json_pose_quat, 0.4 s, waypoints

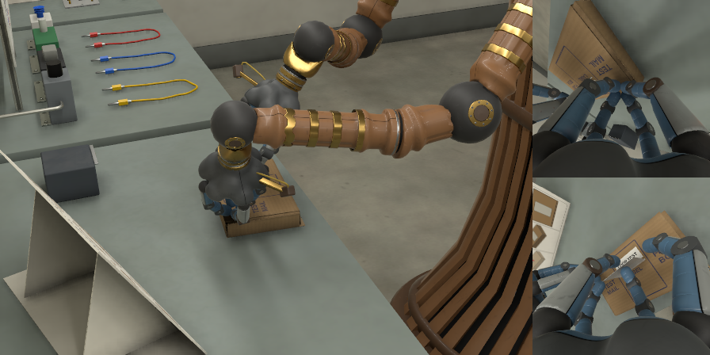R 699 16 112, 58 -3 -82, -82 4 -58, 7, tips 0 -16 182, 60 0 179, 1 11 179, -60 0 179. L 751 121 60, -9 -50 -86, -4 87 -50, 6, tips 0 12 177, 14 0 179, 0 -14 179, -13 0 179. Base. Camera 1084 1423 847, -26 -84 -47, -95 32 -4
{"right": {"position": [0.699, 0.016, 0.112], "rotation": [0.209, -0.658, 0.690, -0.218], "gripper": 0.007, "thumb": [0.000, -0.016, 0.182], "index": [0.060, 0.000, 0.179], "middle": [0.001, 0.011, 0.179], "ring": [-0.060, 0.000, 0.179]}, "left": {"position": [0.751, 0.121, 0.060], "rotation": [0.048, 0.009, -0.965, 0.257], "gripper": 0.006, "thumb": [0.000, 0.012, 0.177], "index": [0.014, 0.000, 0.179], "middle": [0.000, -0.014, 0.179], "ring": [-0.013, 0.000, 0.179]}, "base": [0.000, 0.000, 0.000]}

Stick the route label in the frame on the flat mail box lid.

{"right": {"position": [0.700, 0.016, 0.111], "rotation": [0.208, -0.659, 0.690, -0.218], "gripper": 0.000, "thumb": [0.000, -0.010, 0.179], "middle": [0.001, 0.003, 0.174], "ring": [-0.061, 0.000, 0.179]}, "left": {"rotation": [0.048, 0.009, -0.965, 0.258], "gripper": 0.027, "thumb": [0.000, 0.033, 0.186], "index": [0.013, 0.000, 0.179]}}
